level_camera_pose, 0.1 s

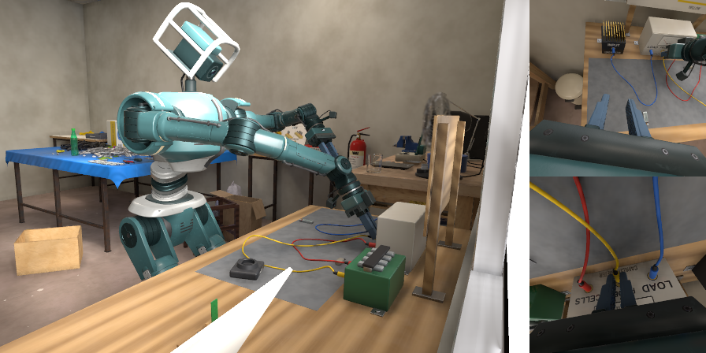R 313 328 996, 48 82 -31, 54 0 84, 9. L 251 159 1351, 44 77 -47, -73 0 -68, 30. Base. Camera 375, 0 17 99, 100 -2 0
R578582499548582469554500584009 L563540588544577453427500432030 B500500500

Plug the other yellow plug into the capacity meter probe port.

R579582499548582469554501584000
